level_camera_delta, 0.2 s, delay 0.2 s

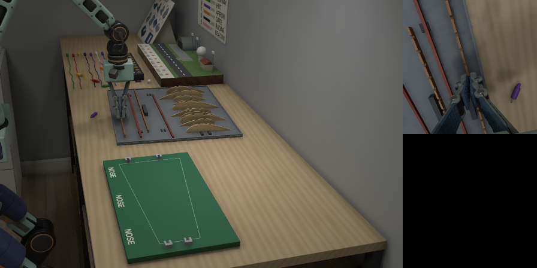R -254 652 1578, 1 100 1, -97 2 -23, 3. Base. Camera 1537, 1 42 91, 100 -3 0

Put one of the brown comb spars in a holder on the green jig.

R510458467500500500497 B500500500
